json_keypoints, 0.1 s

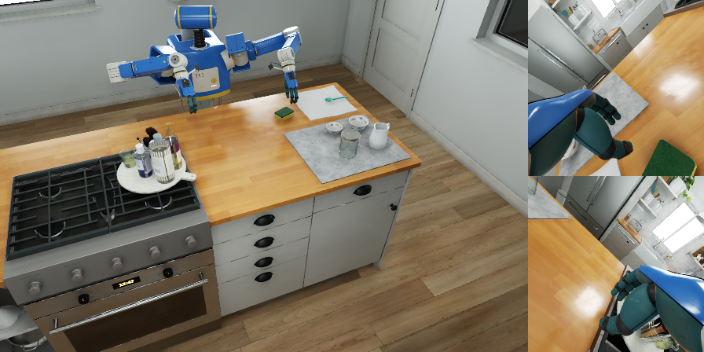R 553 -180 1124, 6 0 -100, 100 0 6, 44, tips 15 18 124, 21 77 126, 4 77 125. L 540 343 1054, 3 0 -100, -100 1 -3, 44, tips 15 -17 124, 21 -76 125, 4 -76 125. Base. Camera 2192 -479 2147, -69 28 -67, 37 93 1
{"right": {"points": [545.8, -180.0, 1243.5, 520.7, -180.2, 1121.9, 584.5, -180.5, 1125.5], "thumb": [15.2, 17.6, 124.4], "index": [21.5, 76.6, 125.7], "middle": [3.7, 76.5, 125.0]}, "left": {"points": [537.3, 342.7, 1174.0, 508.7, 343.2, 1053.2, 572.3, 342.7, 1054.8], "thumb": [15.0, -17.2, 124.3], "index": [21.0, -75.9, 125.2], "middle": [4.2, -75.9, 125.0]}, "base": [0.0, 0.0, 0.000]}

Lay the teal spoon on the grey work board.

{"right": {"points": [538.0, -124.1, 1223.1, 514.4, -124.2, 1101.2, 578.2, -124.4, 1105.6], "thumb": [15.3, 17.6, 124.4], "index": [21.5, 76.5, 125.7], "middle": [3.8, 76.4, 125.8]}, "left": {"points": [537.4, 343.0, 1174.1, 508.7, 343.5, 1053.3, 572.5, 343.0, 1055.0], "thumb": [15.6, -17.2, 123.9], "index": [21.0, -76.1, 125.2], "middle": [4.3, -76.0, 125.0]}}
